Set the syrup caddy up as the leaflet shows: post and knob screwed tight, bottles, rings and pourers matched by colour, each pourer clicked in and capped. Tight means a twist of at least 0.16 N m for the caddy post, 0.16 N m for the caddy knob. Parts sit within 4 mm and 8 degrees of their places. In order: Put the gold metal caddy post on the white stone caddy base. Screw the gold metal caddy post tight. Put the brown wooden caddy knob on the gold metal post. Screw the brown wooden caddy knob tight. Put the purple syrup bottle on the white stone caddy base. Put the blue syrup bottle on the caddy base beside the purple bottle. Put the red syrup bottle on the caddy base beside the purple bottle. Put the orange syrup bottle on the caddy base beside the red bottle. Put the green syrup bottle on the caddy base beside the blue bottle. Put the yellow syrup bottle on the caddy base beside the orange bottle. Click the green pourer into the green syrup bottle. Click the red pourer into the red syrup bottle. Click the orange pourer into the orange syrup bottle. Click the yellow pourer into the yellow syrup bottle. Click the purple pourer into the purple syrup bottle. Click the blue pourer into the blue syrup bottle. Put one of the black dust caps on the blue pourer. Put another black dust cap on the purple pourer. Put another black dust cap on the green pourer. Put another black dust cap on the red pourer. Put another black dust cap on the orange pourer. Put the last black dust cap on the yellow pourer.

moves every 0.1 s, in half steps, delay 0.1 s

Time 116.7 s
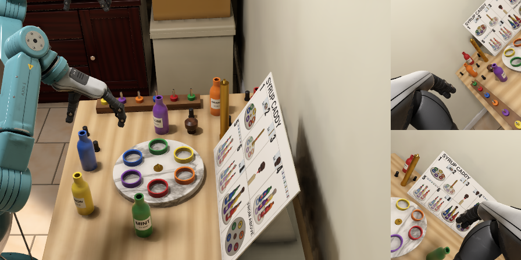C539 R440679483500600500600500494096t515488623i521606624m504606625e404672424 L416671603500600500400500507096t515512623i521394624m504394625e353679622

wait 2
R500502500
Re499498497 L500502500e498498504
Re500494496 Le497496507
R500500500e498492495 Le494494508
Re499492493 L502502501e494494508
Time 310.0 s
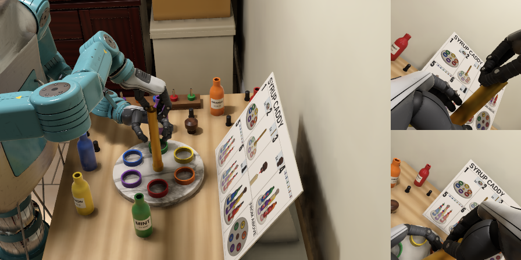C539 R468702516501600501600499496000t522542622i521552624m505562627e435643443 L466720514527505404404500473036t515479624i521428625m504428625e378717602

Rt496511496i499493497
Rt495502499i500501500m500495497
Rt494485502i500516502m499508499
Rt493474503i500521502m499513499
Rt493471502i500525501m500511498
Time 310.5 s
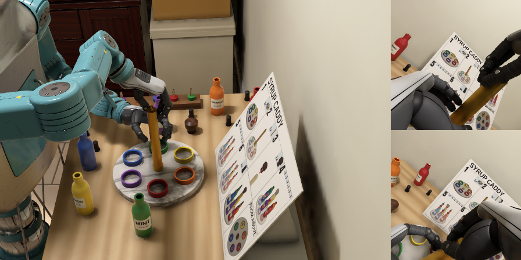C539 R468702515500600500600500495011t521537623i521560625m504566626e435643443 L466720514527505404404500473036t515479624i521428625m504428625e378717602

Rt495478500i500515500m500512499
R500502500500500500500t499492500m500507500
Rt500499500m500504500
Rt500503500
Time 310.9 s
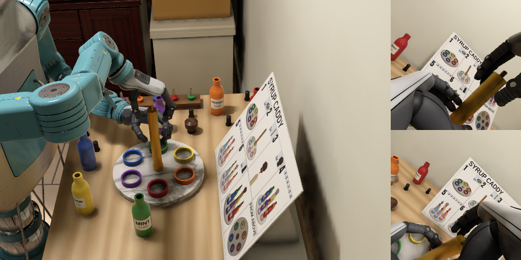C539 R468702514500600500600500495052t515513624i521580625m504579625e435643442 L466720514527505404404500473036t515479624i521428625m504428625e378717602

hold
Rt500501500
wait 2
Lt500495500i500504500m500505500
hold
Lt500495500i500504500m500505500
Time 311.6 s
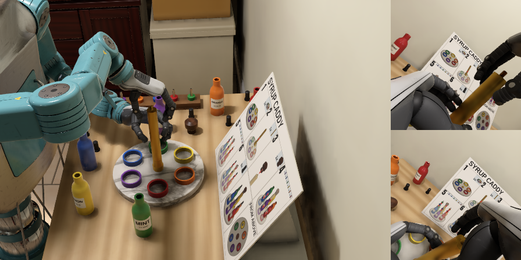C539 R468702514500600500600500495050t515514624i521580625m504579625e435643442 L466720514527505404404500473032t515477624i521430625m504430625e378717602

Lt500496500i500504500m500505500
Lt500496500i500504500m500505500
Li500504500m501500500
Lt500499500i500504500m500499500
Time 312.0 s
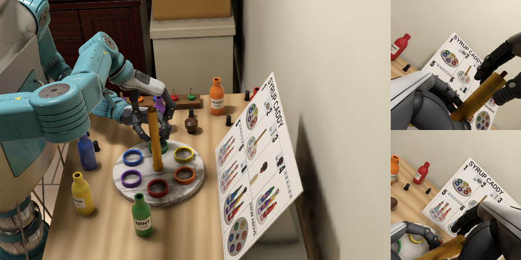C539 R468702514500600500600500495050t515514624i521580625m504579625e435643442 L466720514527505404404500473023t515472624i521435625m504435626e378717602

Lt500494499i499503499m500503499
Lt501482494i499511496m500508497
Lt503471489i499518493m501512496
Lt503470488i499519493
Li499520493m500512496
Lm500512495
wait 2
L500500500500508500500
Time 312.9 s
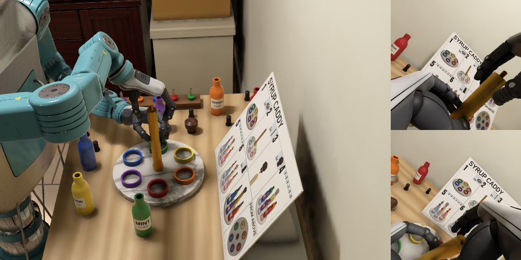C539 R468702514500600500600500495050t515514624i521580625m504579625e435643442 L466720514527505404404500473019t515470624i521436625m504436625e378717602

L502500501500514500500
hold
hold
hold
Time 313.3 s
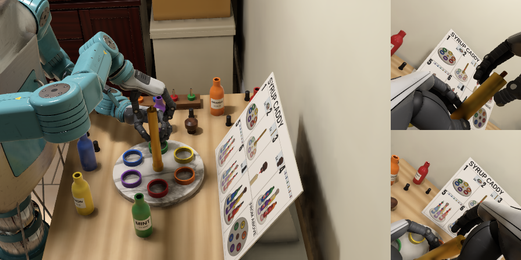C539 R468702514500600500600500495050t515514624i521580625m504579625e435643442 L466720514521505402402500479019t515470624i521437625m504436625e381716604

L501500498500508500500
L500500500500514500500
L500500500
hold
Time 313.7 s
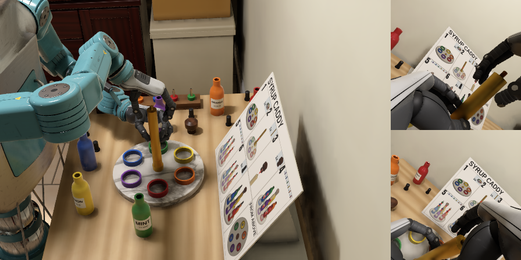C539 R468702514500600500600500495050t515514624i521580625m504579625e435643442 L467720514516505401401500484019t515470624i521437625m504436625e383715606

Lt503469487m500510497
hold
hold
L500500500500510500500
L501500498500514500500
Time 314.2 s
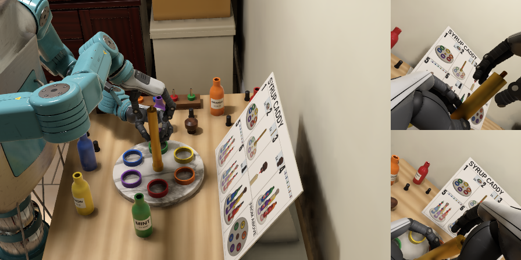C539 R468702514500600500600500495050t515514624i521580625m504579625e435643442 L467720514516505401401500484019t515470624i521437625m504436625e384715607

L501500498499512502500
hold
L498500499
hold
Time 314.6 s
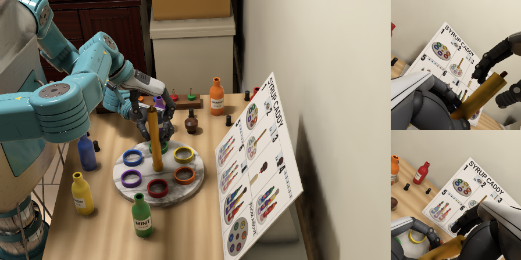C539 R468702514500600500600500495050t515514624i521580625m504579625e435643442 L467720514509505401400500491019t515470624i521437625m504436625e388713609

hold
L498500499500508500500
L500500500500514500500
hold
hold
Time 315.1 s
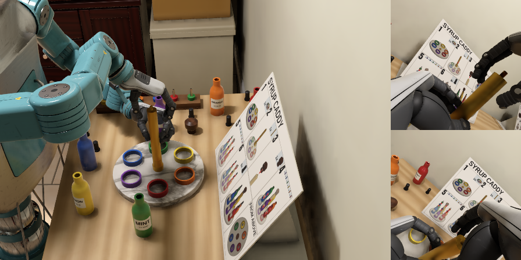C539 R468702514500600500600500495050t515514624i521580625m504579625e435643442 L467720514504505400400500496019t515470624i521437625m504436625e390712610

hold
Lt501484495i500510497m501506498
Lt500501500i500501500m500501500
Li500499500m500499500
Lt500501500i500498500m500498500
Lt500502500i500498500m500498500
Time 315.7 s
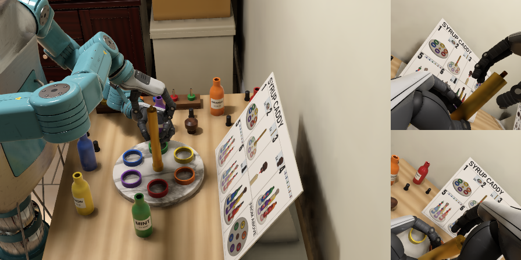C539 R468702514500600500600500495050t515514624i521580625m504579625e435643442 L467720514504505400400500496022t515472624i521435625m504435626e390712611

Lt500503500i500498500m500498500
Lt500507500i500493500m500493500
Li500493500m500494499
Li500496500m500496499
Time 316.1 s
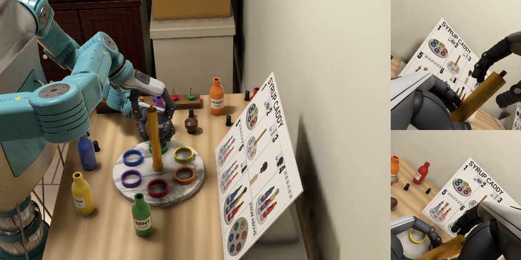C539 R468702514500600500600500495050t515514624i521580625m504579625e435643442 L466720514503505400400500497029t515475624i521431625m504431626e390711611

hold
Li500501500
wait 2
L500500500500494500500
L498500499500486500500
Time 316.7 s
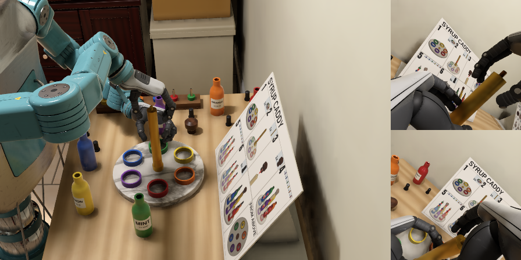C539 R468702514500600500600500495050t515514624i521580625m504579625e435643442 L466720514503505400400500497037t515479624i521428625m504427625e391711611

L495500497500478500500
L492500498500472500500m500501500
L494500499500468500500e431534444
L495498497500468500500
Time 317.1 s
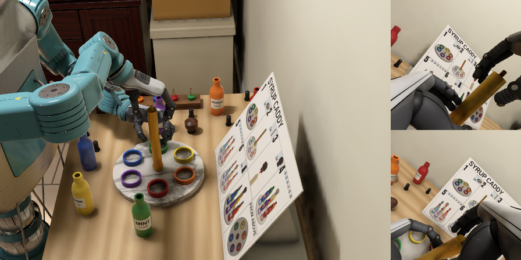C539 R468702514500600500600500495050t515514624i521580625m504579625e435643442 L466720514518505402402500482037t515479624i521428625m504427625e383715606

L495498497500472500500
L496500498500478500500
L498502499500488500500
hold
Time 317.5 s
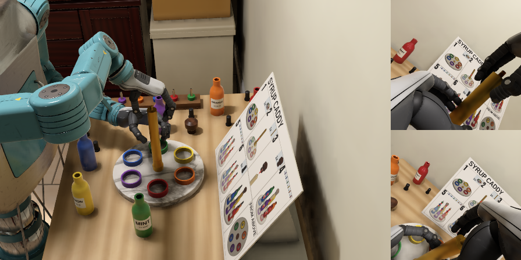C539 R468702514500600500600500495050t515514624i521580625m504579625e435644442 L466720513537505407407500463036t515479624i521428625m504428625e370720593

hold
R500500500
hold
Lt500495500i500505500m500504500
hold
Lt500495500i500505500m500504500
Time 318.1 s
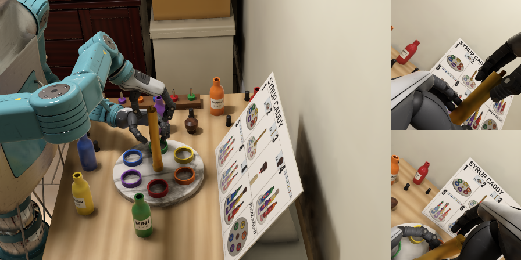C539 R468702514500600500600500495050t515514624i521580625m504579625e435644442 L466720513539505408408500461035t515478624i521429625m504429625e368721592

Lt500496500i500505500m500504500
Lt500496500i500505500m500504500
Lt500496500i500501500m500499500
Lt500496500
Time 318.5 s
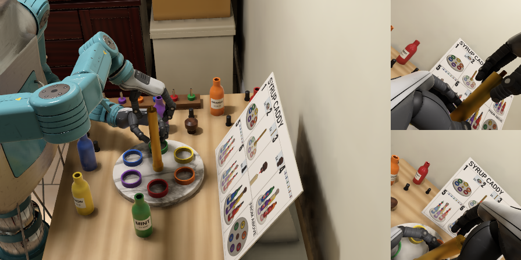C539 R468702514500600500600500495050t515514624i521580625m504579625e435644442 L466720513539505408408500461024t515473624i521434626m504433625e368721592

Lt500499500i500503499m500501500
Lt501487496i500513496m501506498
Lt503474490i499522493m501511497
Lt504465483i499527489m501514495
hold
Lt504465484i497527489
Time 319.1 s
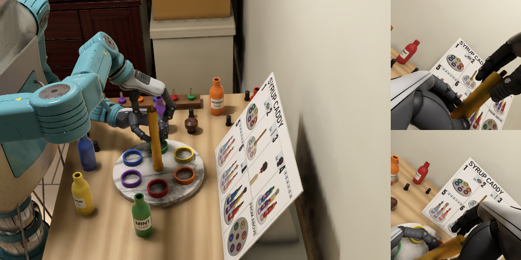C539 R468702514500600500600500495050t515514624i521580625m504579625e435644442 L466720513539505408408500461019t516469624i523436625m505435625e369721592

Li493526489
hold
hold
hold
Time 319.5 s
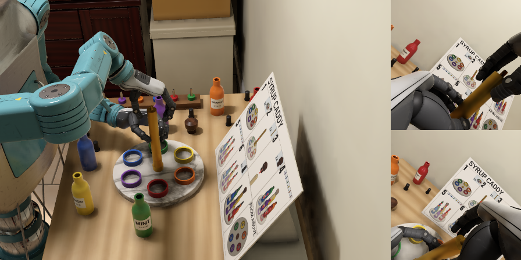C539 R468702514500600500600500495050t515514624i521580625m504579625e435644442 L466720513539505408408499461018t515469624i524436626m505435625e369721592

L500500500501506498500
L502500501501514498500
L501500503500516500500
L501500503500516500500
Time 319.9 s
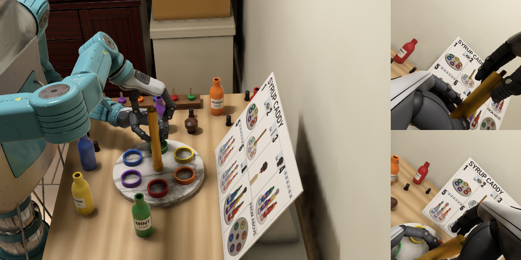C539 R468702514500600500600500495050t515514624i521580625m504579625e435644442 L466720513535505406406500465018t515469624i523436626m505435625e371720595

L500500500500510500500t506465483
hold
L498500499500502500500
hold
hold
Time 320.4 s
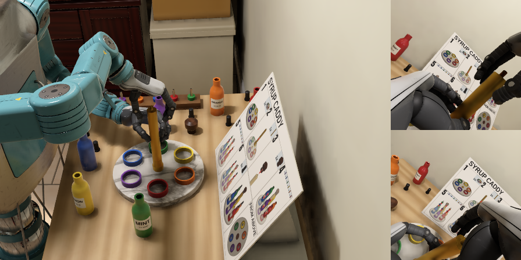C539 R468702514500600500600500495050t515514624i521580625m504579625e435644442 L466720513528505404404500472018t516469624i523436626m505436625e376718600

L500500500500508500500
L502500501500514500500
L502500501500518500500
L502500501500518500500
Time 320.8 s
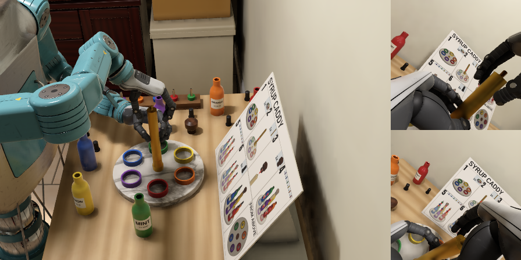C539 R468702514500600500600500495050t515514624i521580625m504579625e435644442 L466720514522505403403500477018t516470624i523437625m505436624e379717602

hold
hold
hold
L500500500500510500500
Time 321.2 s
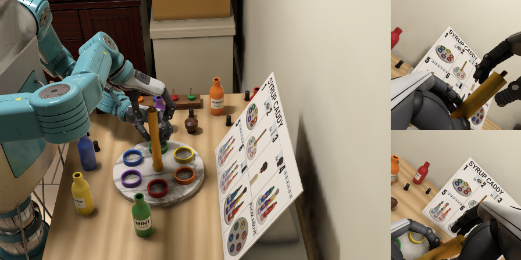C539 R468702514500600500600500495050t515514624i521580625m504579625e435644442 L466720514517505402401500483018t516470624i523437625m505436624e383716606

L500500500500516500500
L502500501500518500500
L502500501500518500500
hold
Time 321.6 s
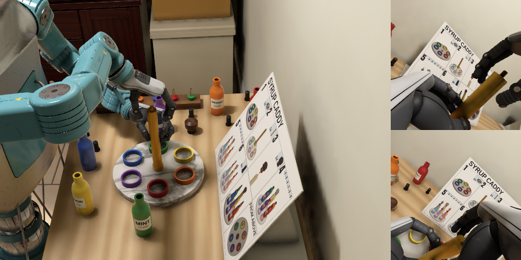C539 R468702514500600500600500495050t515514624i521580625m504579625e435644442 L467720514508505400400500492018t516470624i523437625m505436624e388713609

Lt506463482m500510496
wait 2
Lt503480493i498513495m500505498
Lt499500500i500501500m501500500
Lt500501500i500499500m500499500
Lt500501500i500499500m500499500
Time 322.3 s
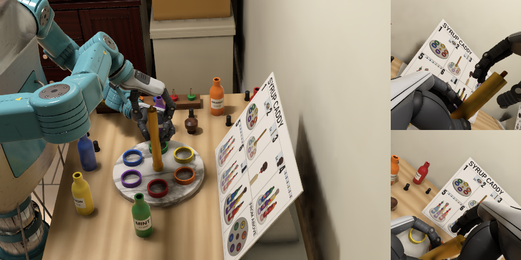C539 R468702514500600500600500495050t515514624i521580625m504579625e435644442 L467720514505505400400500495021t516472625i523436625m505435624e390712611

Lt500501500i500498500m500498500
Lt500502500i500498500m500498500
Lt500509499i500492499m500491500
Lt500513500i499486500m500485501
Lt500516500i499483500m500482501
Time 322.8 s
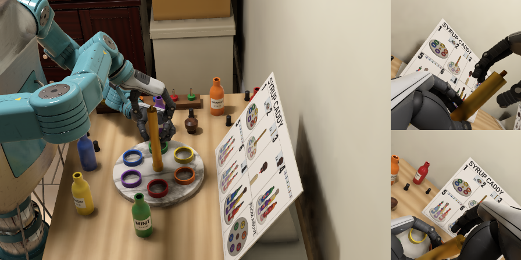C539 R468702514500600500600500495050t515514624i521580625m504579625e435644442 L466720514504505400400500496028t516475625i523432625m505431624e390712611

Li499489500m500488500
Lm500496500
hold
hold
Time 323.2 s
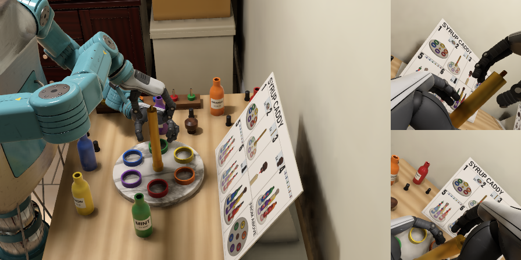C539 R468702514500600500600500495050t515514624i521580625m504579625e435644442 L466720514504505400400500496060t515490625i522416625m505415625e390712611

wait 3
R500494500
R500486500e501506498
R500472500e502512496
R501462498t500499500m500501500e500510496
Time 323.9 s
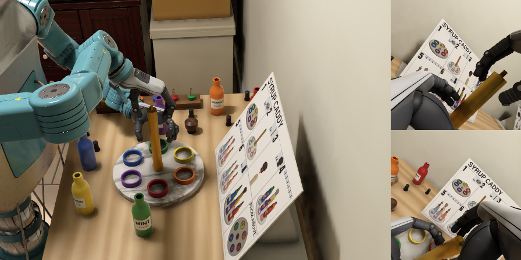C539 R468701514500600500600500495050t515514624i521580625m504579625e435644442 L466720514504505400400500496060t515490625i522416625m505416625e391712611

R502452496
R501450494500496500500i500501500m500501500
R501462478500488500500
R504474462500482500500m500501500
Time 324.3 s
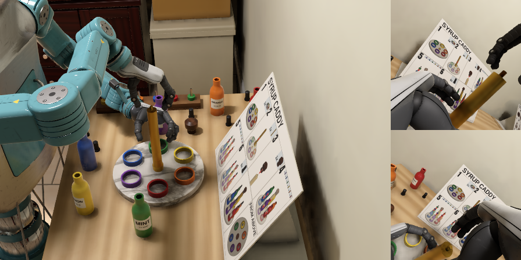C539 R468691514500600500600500496051t515513624i521580625m504580625e435643441 L466720514504505400400500496060t515490625i522416625m505416625e390711611

R505488452500476500500i500501500
R504496449500472500500t500499500 L500498500
R505502447499472502500 L500494500
R507504446499472502500i500501500m500501500 L500490500
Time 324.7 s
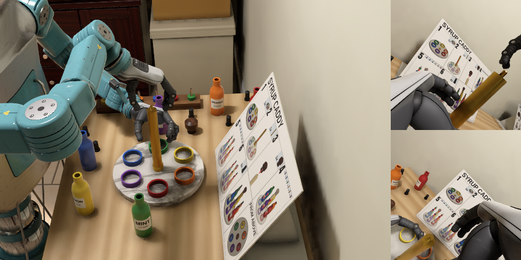C539 R469688504500600500599500513052t515513624i521581625m504581625e432643428 L466720514504505400400500496060t515490625i522416625m505416625e390711611

R506506448500472500500 L500482500
R506504448500472500500t500499500 L499472502
R506504448500472500500 L499466502
R506506448500474500500i500501500 L499464502
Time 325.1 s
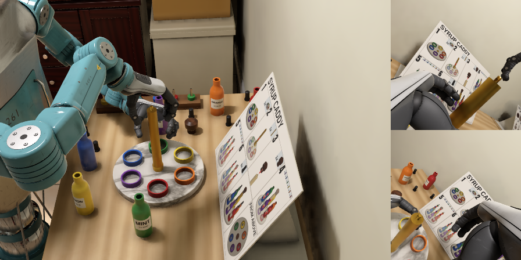C539 R470689493500600500594500533054t515513624i521581625m504582625e427646413 L466716514504505400400500496060t515490625i522416625m505416625e392709613

R505506447500474500500 L501464507502500501500
R505504447500472500500t500499500m500501500 L503462512
R506504448500472500500e468506454 L504466524505498503500
R508504449500472500500 L504472535507496503500
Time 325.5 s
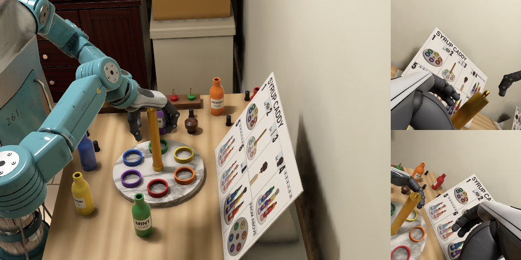C539 R471690482501600500586500551055t515512624i521582625m504582625e421649402 L467708515504506400400500496060t515490625i522416625m505416625e396704618

R506502448499472502500 L505478542509496504500
R507502446499472502500t500499500i500501500m500501500 L504482544511496505500
R507502446500472500500 L505486542513494506500e500446533
R505504447500474500500 L507488538513494506500
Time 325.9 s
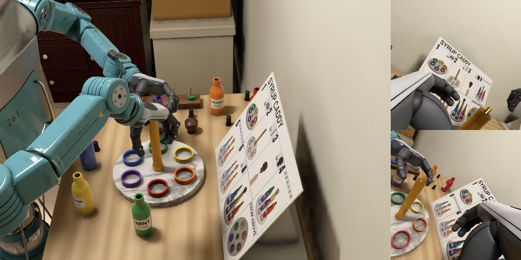C539 R472690471500600500573500568056t515511624i521582625m504583625e414651394 L468704524507513401400497493060t515490625i522416625m505416625e398693627

R505504447500474500500 L510490531515494507500
R505506447500472500500t501499500i500501500 L511494523518494508500e521448521
R506506448500472500500 L513498519518492508500
R507504451500472500500m500501500 L511498518518492508500t500501500i500499500m500499500
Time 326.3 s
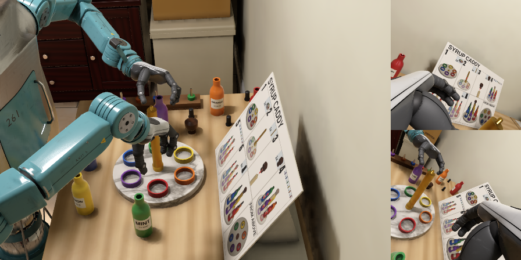C539 R473691460500600500558500581057t515511624i521583625m504583625e409654389 L470702531510525404401493487060t515490625i522416625m505416625e400681633

R507502452499474502500t500499500 L513498519518492508500
R505502456497476501500 L513498519520492509500
R504502462498480499500 L512498517520492509500
R503500470500484500500 L512498517519492507500
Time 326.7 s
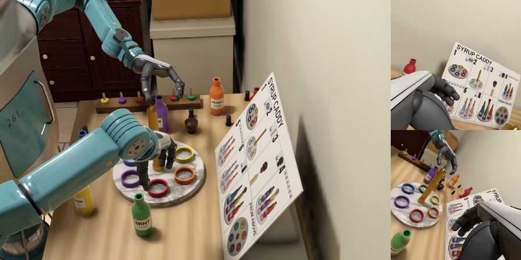C539 R474692450500600500542500591059t515510624i521584625m504584625e408656388 L473702535514538409403489480061t515491625i522415625m505415625e406670635

R502500481500490500500e500494500 L512498517519492507500
R502500490500494500500 L513498519520492509500t500501500
L515498520520492509500
R501502498 L513498519518494508500
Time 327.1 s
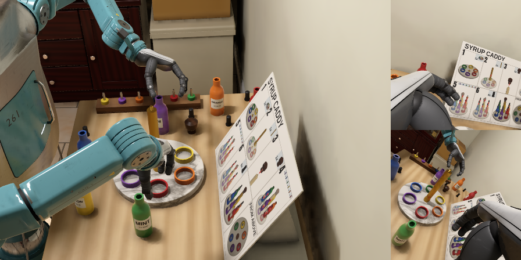C539 R474692445500600500534500594059t515510624i521584625m504584625e407656388 L476702539517552416405486473061t515491625i522415625m505415625e410664635

L508500512511496505500
hold
L500500500
hold
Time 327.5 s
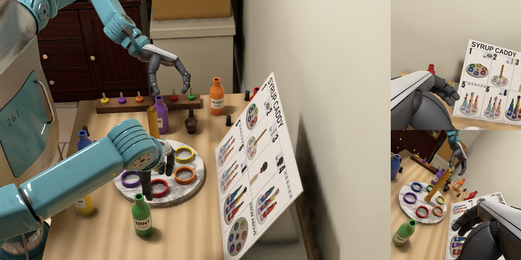C539 R474692445500600500534500594059t515510624i521584625m504584625e408656388 L477703541517559421406485469062t515492625i522415625m505415625e411663635

hold
L506498507507496503500
L511498514515494507500i500499500m500499500
L512500517518492508500
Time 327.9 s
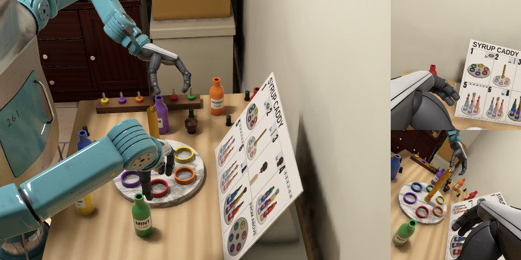C539 R474692445500600500534500594059t515510624i521584625m504584625e408656388 L478702542518562424407485466062t515492625i522415625m505415625e411664635

L512502517520492509500
L512502517520492509500
L511502514518492508500
L510504511518492508500
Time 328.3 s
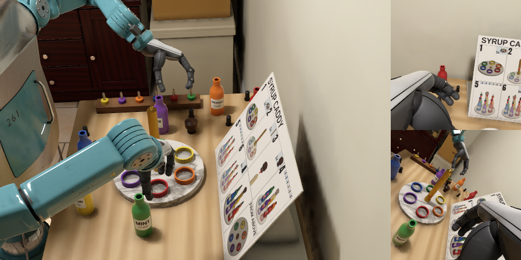C539 R474692445500600500534500594059t515510624i521584625m504584625e408656388 L481703546517573434410484459063t515492625i522414625m505414625e414670632

L508504510518494508500
L507506510519494507500
L507506508517492506500
L508508506516492508500
